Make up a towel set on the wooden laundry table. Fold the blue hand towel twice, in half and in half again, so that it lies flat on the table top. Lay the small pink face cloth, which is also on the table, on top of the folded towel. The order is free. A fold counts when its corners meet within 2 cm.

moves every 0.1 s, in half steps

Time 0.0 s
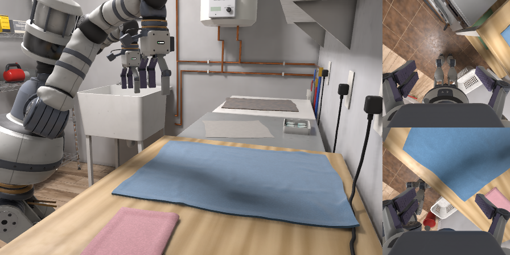C516 R474529445500600500545500411120e424489486 L440542537500600500545500411120e392499582

hold
R498492500 L498492498e471460479
R496476497500500498500e484472489 L494476497502500498500e433408440
R495462495e471450477 L494460497e416384411
R496468497e470448473 L500464500e439412419
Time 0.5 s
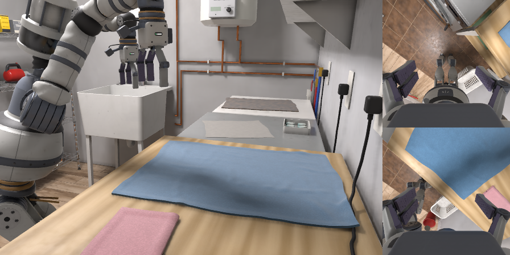C516 R473523444501600501545500411120e421484483 L439536536501600501545501411120e382485571

R506490503500500502500e483468479 L508486503498500500500e472456449
R509508508e497492491 L507508505498500502500e495490481
R506506503
hold
hold
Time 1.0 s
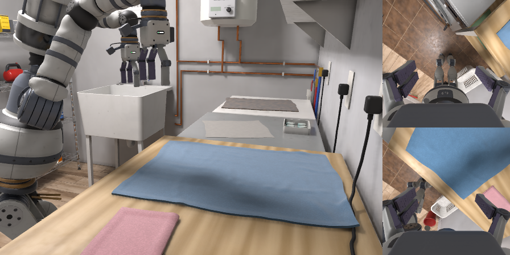C516 R474523444500600500545500411120e419480481 L440536537500600500545500411120e379479564

hold
hold
hold
hold
R500502500500500502500
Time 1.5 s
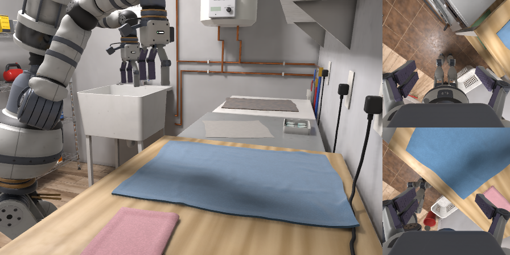C516 R474523445500600500545500411120e419480481 L440536537500600500545500411120e379479564

R499508494497504506500e505500495
R498520486494508511500e510498488
R500532478489514518500e518498477
R501542470483518526500e528500468
R504550462479518527500e533502461
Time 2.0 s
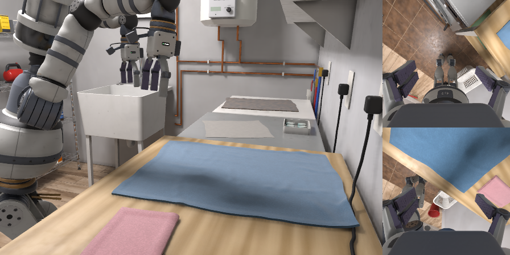C516 R475531439484598492535498406120e423479476 L440537537500600500545500411120e379479564

R509554457473518526500e536502453
R516556452466518523500e540506446
R530556452461514516500e541510438
R548558455461510503500e542516432
R568554461461508489500e541520428
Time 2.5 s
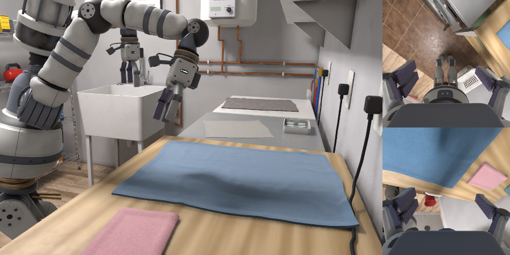C516 R483546427468588465523472407120e434482462 L440537537500600500545500411120e379479564

R588550470464506474500e537524425
R609542482469504456500e536528421
R623530495480506440500e528530418
R633516506492510426500e523534415
R633502515508512420500e517538414
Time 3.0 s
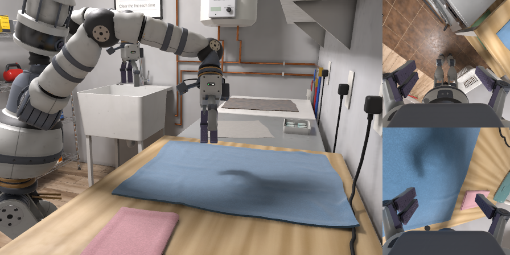C516 R512554425505587450495450413120e444490442 L440536537500600500545500411120e378479564

R620500520521508426500e511546409
R597504527531498438500e505554399
R574504531537490449500e497558400
R560494527538488456500e491562407
R550480519536490457500e490564417 L500500500
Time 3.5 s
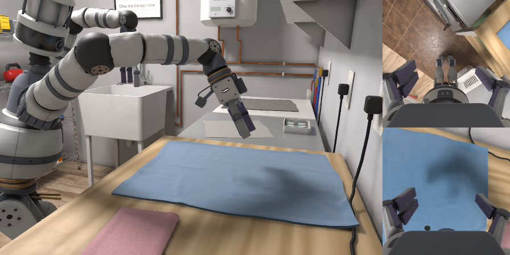C516 R534553432546585476479484403120e446505419 L440536537500600500545500411120e379479565

R541466507531494459500e482560426
R533460496527496462500e482556438
R526458488524500468500e480548450
R519462485519502473500e484538463
R511472486514502480500e488528474
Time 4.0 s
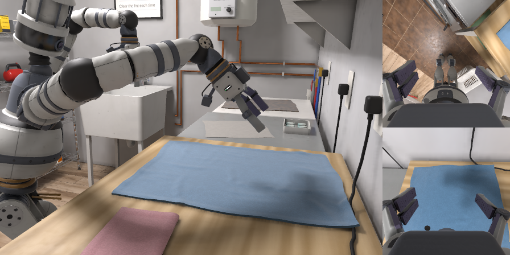C516 R541543430569572494479512403120e443517405 L440537537500600500545500411120e379479564

R506480491508500487500e491520482
R503490496503500492500
hold
hold
hold
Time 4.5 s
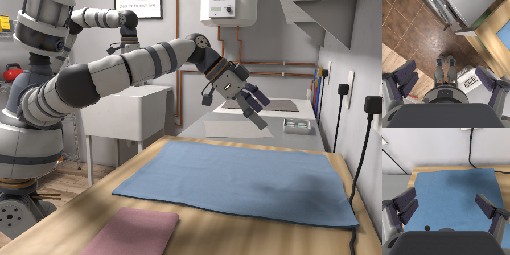C516 R542541429573569495479515403120e442520403 L440536537500600500545500411120e379479564

R500506500500500500494 L514506478501512492493e508504503
R500512500500500500487e502510498 L526512456503522482485e517510505
R500514500e503514496 L532514445502528476500e521514508
R500516498500500502481e505516497 L532516443502528474478e523518508
R500512500e502512498 L532512445502528474500e525518506
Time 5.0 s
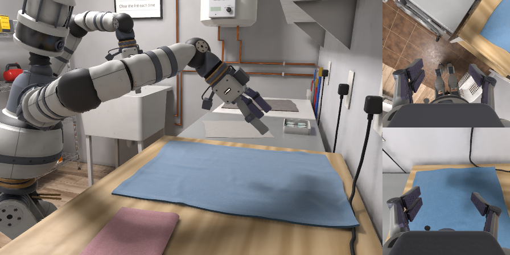C516 R542544429572569495479515403101e442522402 L447539525517599501526497403098e383482565

R500514500500500500488e503512496 L532512445502530476493e528520505
R500512500e501512496 L532514443502530476500e530522503
R500514500500500500493e501512496 L532514443502528474493e525518496
R500512500e502508498 L532514443500528474500
R500514500500500500494e502508498 L532514443500528476493
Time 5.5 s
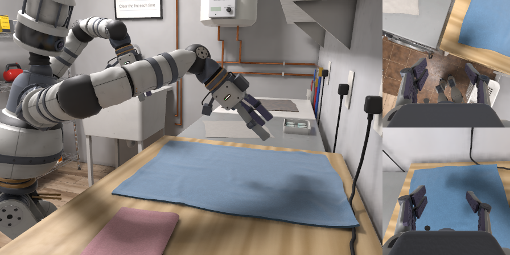C516 R542548429572569495479515403085e442525401 L456543511537593497499497400080e390487564

R500512502e501514496 L532514443502530476500
R500514500500498500494 L530514444502530474493
R500514500 L530514444502530474500
R500512500500500500494 L530512444502528474493e517512481
R500512500 L532512445502528476500e519516483
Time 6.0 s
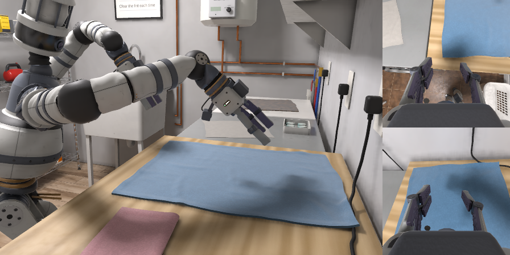C516 R542551429572569495479515403070e442527401 L464546496554583488474503404062e393489558

R500514500500500500494 L532514443502528476493e516514478
R500514500 L532514443502528474500e517518481
R500512500500500500493 L532516443502530474495e526528488
R500514500 L535534447502526478500e531534483
R500512500 L540548454501522482500e533538475
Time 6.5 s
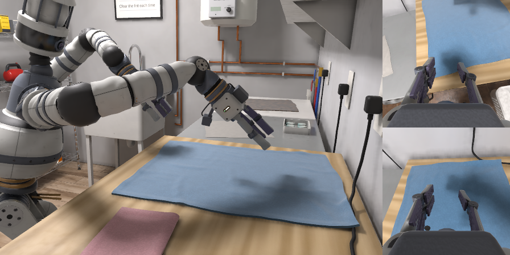C516 R542555429572569495479515403056e442529400 L473553482565572475453513413050e400495553

R500508500 L527538470500512488500e530538493
R500504500 Le530542517
Le524536524
R500502500500500502494 L504512501e531550520
R500504498 L521544493e534558506
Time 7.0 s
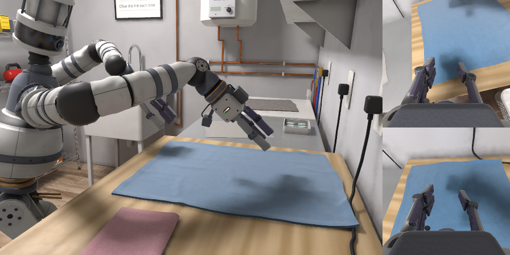C516 R542555429572569495479515403056e442528400 L476557479567569473450515415050e408506555

R500514500e502506500 L534576492e532564489
L525556494
R500498500 L509518497
R498500500
hold
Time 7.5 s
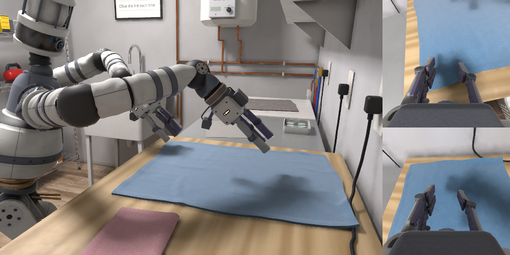C516 R541557429572569495479515403050e442529400 L480566478567569473450515415050e412514553

hold
hold
hold
Le505514505
Le512534514
Le516546515
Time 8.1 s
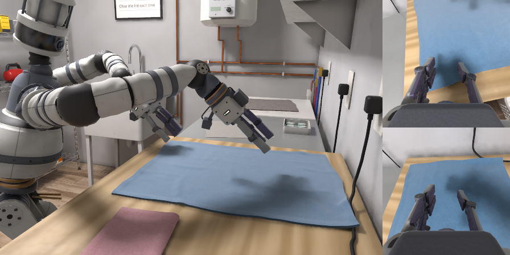C516 R542556429572569495479515403050e442529400 L480566478567569473450515415050e413517554

L500504500e516554513
L502516500e513548508
L504532499e508536503
L502542498
L502536498
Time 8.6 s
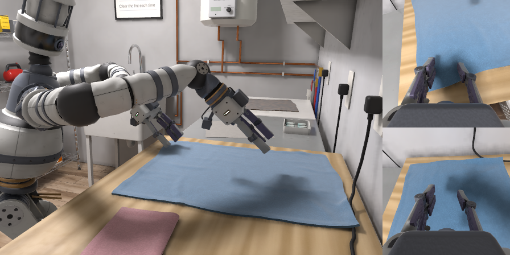C516 R542557429572569495479515403050e442529400 L481572478567569473450515415050e416528556

L497524506500502500500
L493510515
L491506531500502500500
L486506544502504502500
L483506554502504502500
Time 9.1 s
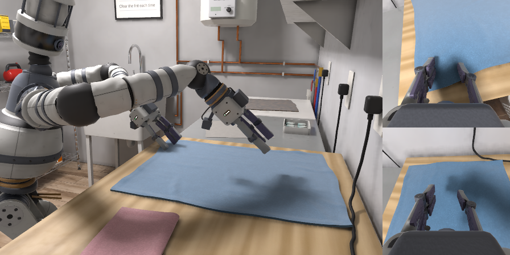C516 R542557429572569495479515403050e442529400 L479574483567568471448515416050e415528562

L482506558502504502500e489502563
L485506552502504502500
L486506544502504502500
L490506533
L495506519
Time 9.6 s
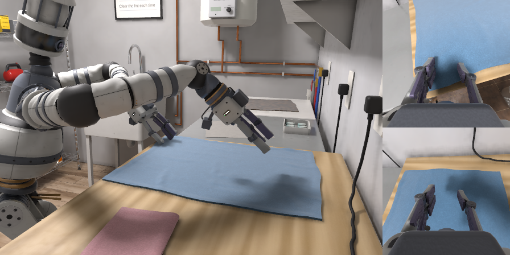C516 R541557429572569495479515403050e442529400 L475574494566568468445515418050e412528575

L495484503
L492458486
L484452461
L475474435e509484449
L471490420e513496435
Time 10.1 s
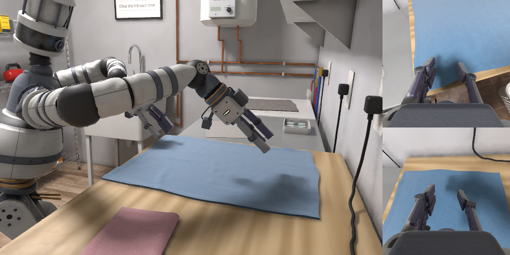C516 R541557429572569495479514403050e442529400 L471567488566569469445515418050e412523570

L469496418
L469498422
L469498422
L477498443498500500500e499488447
L490498474e496486475
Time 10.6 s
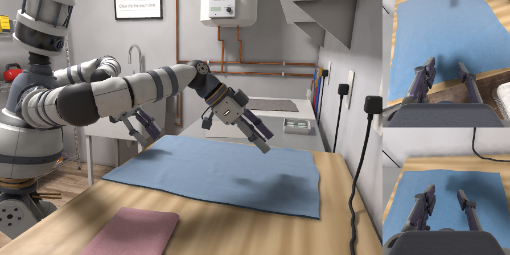C516 R542557429572569495479514403050e442529400 L464566468566569469446515417050e414520552

Le498494498
hold
L500502500
L503514496e506520501
L503534492500502500500e510532491
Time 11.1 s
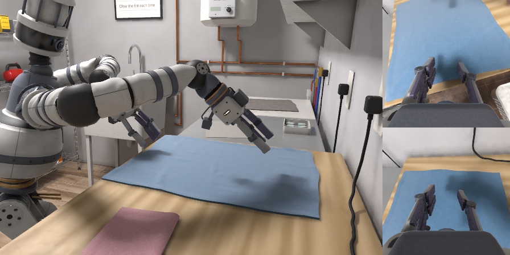C516 R541557429572569495479515403050e442529400 L464567467566569469445515417050e414521551

L506544489e511542494
L506538491500502500500e509536493
L501524494
L500508498
Le502514500
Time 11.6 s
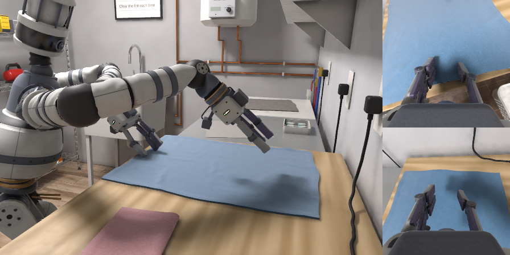C516 R541556429572569495479515403050e442529400 L465574465565568468445515418050e416528550

Le506530503
L500506500500500502487e506538503
L500506500502500500500e504530499
L498506498505500497490e501512494
L498504500507500497500e501504492
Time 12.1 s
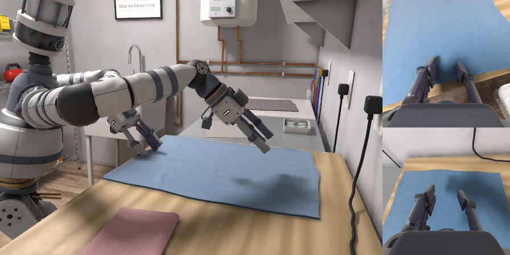C516 R541557429572569495479514403050e442529400 L465574465566568469445517418038e417533550

L498504498507500497490e500504490
L498504498504500499490e501506496
L498502500502500500490
L500502500502500500490
L500502500502500500490
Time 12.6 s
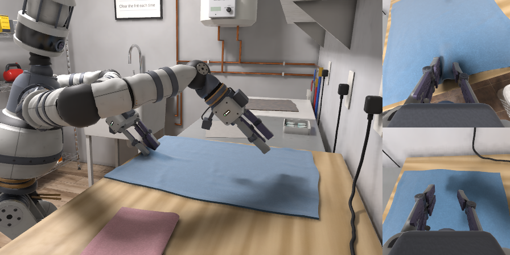C516 R542557429572569495479514403050e442529400 L465574465568568471445521419029e417534549

L500502500500500500490
L500502502500500502490
L500502500500500502490
L500502500500500502491
hold
